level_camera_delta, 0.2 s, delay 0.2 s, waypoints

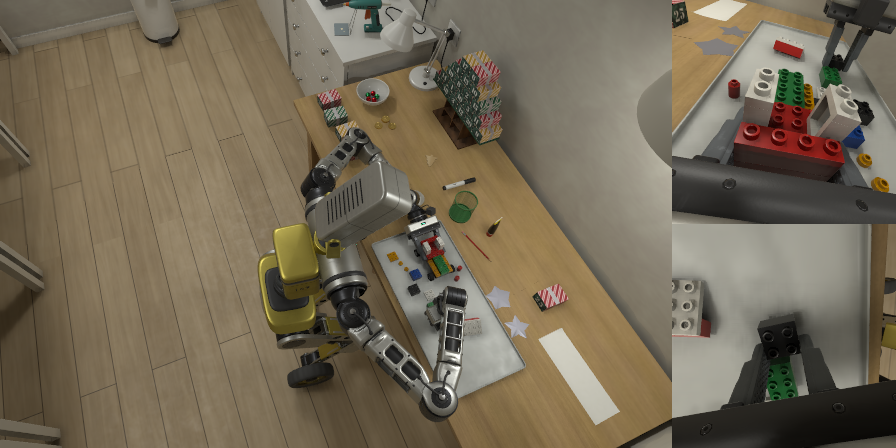R 360 1423 436, 0 100 1, -92 0 -40, 31. L 366 1414 668, 37 31 -88, -92 0 -39, 64. Base. Camera 1454, 2 88 48, 100 -2 0

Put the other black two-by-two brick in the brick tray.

R500511501500500499469 L499500500500499500490 B500500500
